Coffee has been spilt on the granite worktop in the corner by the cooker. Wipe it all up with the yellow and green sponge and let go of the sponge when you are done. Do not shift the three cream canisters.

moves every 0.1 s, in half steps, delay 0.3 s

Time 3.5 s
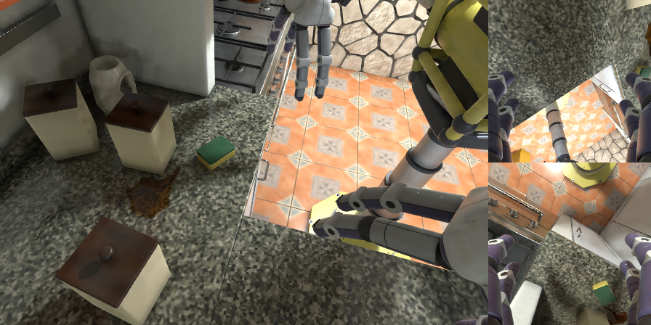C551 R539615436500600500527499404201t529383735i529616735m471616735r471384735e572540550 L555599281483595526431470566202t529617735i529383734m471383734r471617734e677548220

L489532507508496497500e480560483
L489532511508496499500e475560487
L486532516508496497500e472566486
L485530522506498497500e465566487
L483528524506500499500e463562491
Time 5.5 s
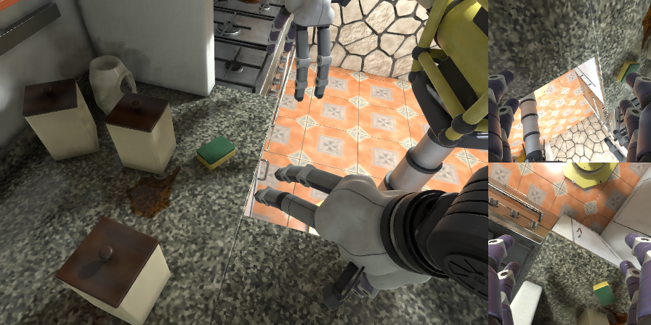C551 R539615436500600500527500404201t529383735i529616735m471616735r471384735e572540549 L538621312487589544426461555202t529617735i529383734m471383734r471617734e637598216

L485494551498504502500e453494518
L487494551498504502500e455490518
L490494549496504501500e453492520
L488492547496504503500e455486520
L488490543496504503500e461484519
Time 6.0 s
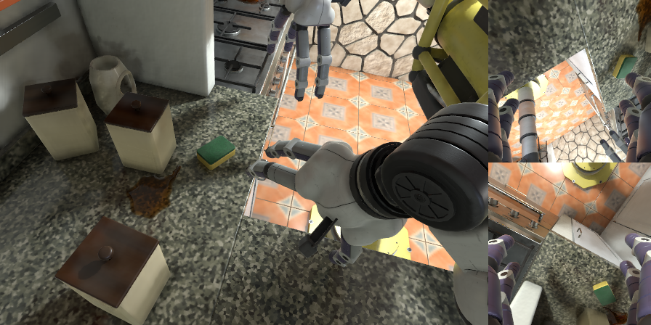C551 R539615436500600500527500404201t529383735i529616735m471616735r471384735e572540549 L533620326488590542428463559202t529617735i529383734m471383734r471617734e623598221

L493490541496504503500e461484519
Re500498502 L493492539496504503500e465482520
L493494535494502503500e469480518
L494492533496502503500e469480520
L496490534496502503500e471484519
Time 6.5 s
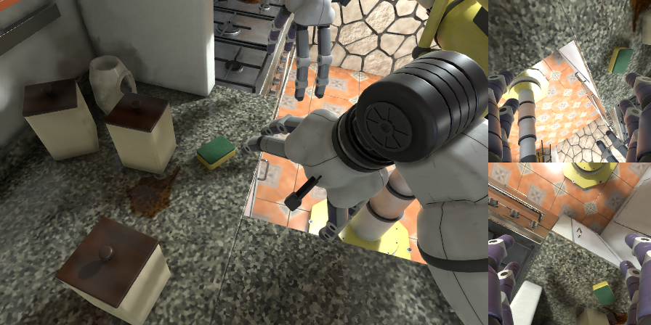C551 R539615436500600500527500404201t529383735i529616735m471616735r471384735e572540549 L530618338488592538431465563202t529617735i529383734m471383734r471617734e611594227

L496492530496502503500e473482519
L497492526496502503500e478478517
L495490524496502503500e482482512
L497492522496502503500e482482514
L497494522e487484510
